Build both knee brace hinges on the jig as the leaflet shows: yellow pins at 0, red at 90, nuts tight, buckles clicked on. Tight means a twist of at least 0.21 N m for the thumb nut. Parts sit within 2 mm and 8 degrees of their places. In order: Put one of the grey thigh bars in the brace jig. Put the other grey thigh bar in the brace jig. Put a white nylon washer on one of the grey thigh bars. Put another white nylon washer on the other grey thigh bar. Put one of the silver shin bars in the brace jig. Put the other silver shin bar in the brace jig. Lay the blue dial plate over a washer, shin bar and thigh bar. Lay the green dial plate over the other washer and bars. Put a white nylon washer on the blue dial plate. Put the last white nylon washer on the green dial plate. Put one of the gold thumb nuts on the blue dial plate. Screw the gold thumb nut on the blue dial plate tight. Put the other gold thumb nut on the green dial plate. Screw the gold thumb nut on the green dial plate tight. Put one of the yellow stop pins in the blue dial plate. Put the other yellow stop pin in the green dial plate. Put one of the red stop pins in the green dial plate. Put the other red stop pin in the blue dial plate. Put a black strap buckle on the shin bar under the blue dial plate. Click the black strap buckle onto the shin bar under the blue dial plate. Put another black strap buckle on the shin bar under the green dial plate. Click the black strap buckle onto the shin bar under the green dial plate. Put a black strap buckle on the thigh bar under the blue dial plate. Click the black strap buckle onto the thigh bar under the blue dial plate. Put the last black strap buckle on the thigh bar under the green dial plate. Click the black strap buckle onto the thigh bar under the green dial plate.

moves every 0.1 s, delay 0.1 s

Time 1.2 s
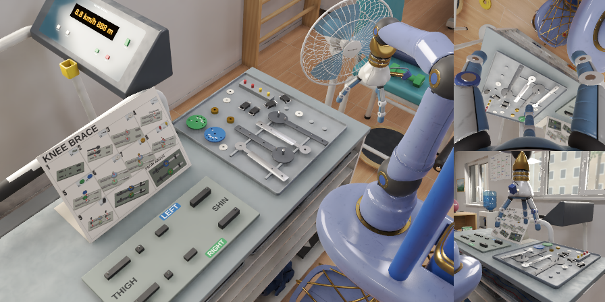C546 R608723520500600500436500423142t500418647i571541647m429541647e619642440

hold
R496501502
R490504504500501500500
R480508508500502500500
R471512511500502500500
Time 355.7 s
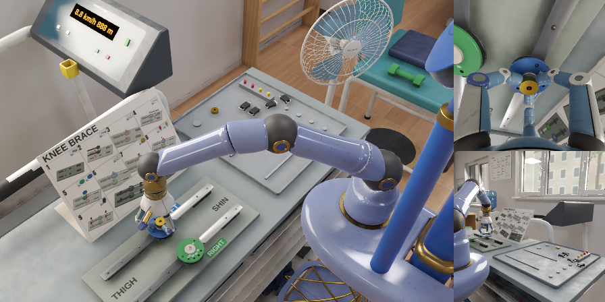C546 R453772436499600500436500577025t500479632i517510632m482510632e531686443

R500499500500536500500
R500499500500536500500
R500499500500536500500
R501499500500537500500
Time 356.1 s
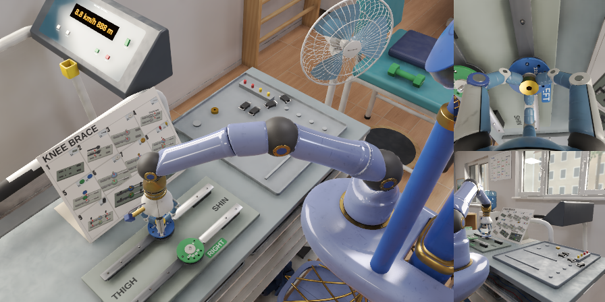C546 R453772436499600499485500599025t500479632i517510632m482510632e531686440

R501499500500537500500
R501499500500537500500
R500499500500536500500
R500499500500536500500
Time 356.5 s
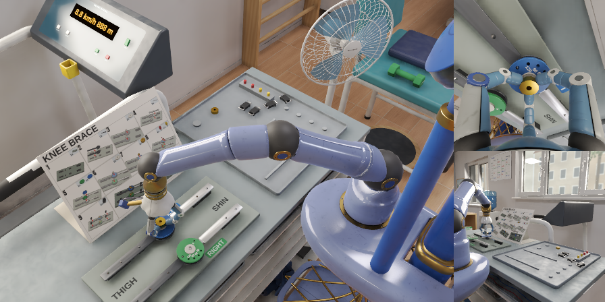C546 R454772435499600500540500592025t500479632i517510632m482510632e531686437

R501499500500537500500
R501499500500537500500
R501499500500537500500
R500499500500536500500
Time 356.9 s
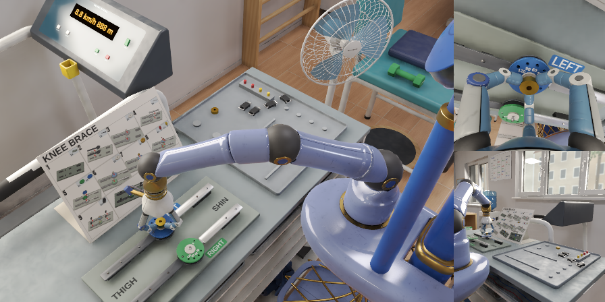C546 R453772435499600500582501557025t500479632i517510632m482510632e531687434

R500499500500531500500
R500499500500517500500i494497497
Ri495498498m504498498
Rt500502499i496498499
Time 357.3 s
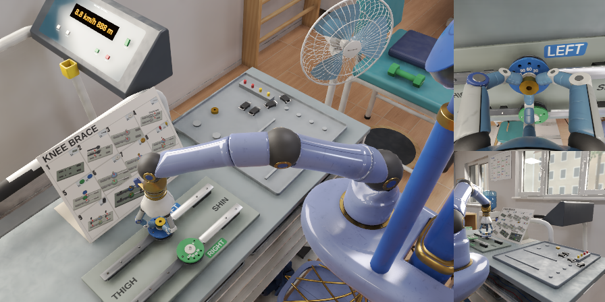C546 R453772434499600500597501524025t500479632i517510632m482510632e532687432

Ri496498498
R500500500t500501499i498499499m502499499
Rt500501500i499500500m501500500
Rt500499500i501500500m499500500
Rt500498500i501501500m499501500
Rt500498500i502501500m498501500
Rt500498500
hold
Ri502501500
Rt500499500
Rm499501500
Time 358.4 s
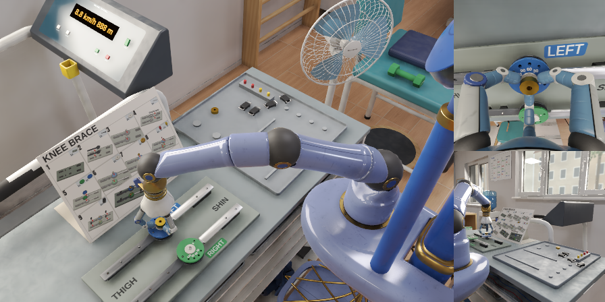C546 R453772434499600500597501524032t500476632i521512633m479512632e531688432

hold
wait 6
R501499500500496500500
R501499500500484500500
R500500500500473500500
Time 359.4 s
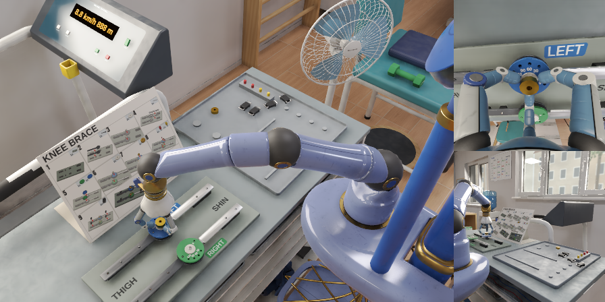C546 R453772434499600500596501526033t500475632i522512633m479513633e532687432

R500500500500469500500
R500500500500469500500
R500500500500470500500
R500500501500470500500
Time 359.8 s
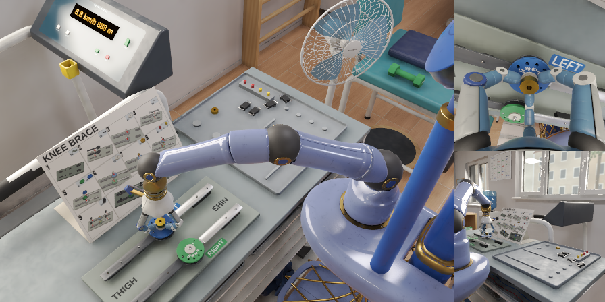C546 R453772434499600500576501565033t500475632i522512633m479513633e531687434

R500499500500470500500
R500499500500470500500
R500500500500469501500
R500500500500469501500
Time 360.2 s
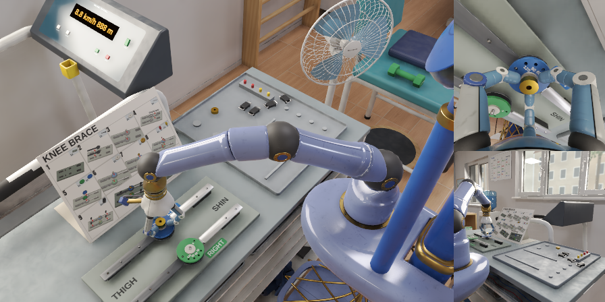C546 R454772435500600500539500592033t500475632i522512633m479513633e531686437

R501499500500470500500
R501499500500470500500
R500500500500470500500
R500500500501470500500
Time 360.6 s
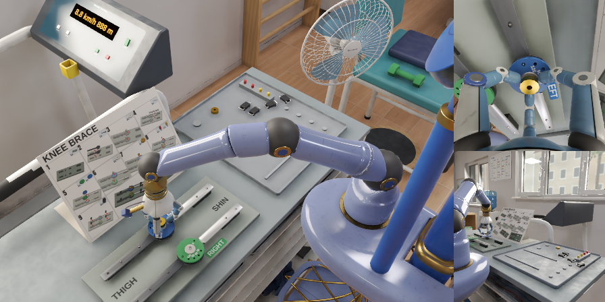C546 R454771435499600500494500600033t500475632i522512633m479513633e531685439

R500500500501469500500
R500499500500470500500
R500500501500470500500
R500500501500470500500
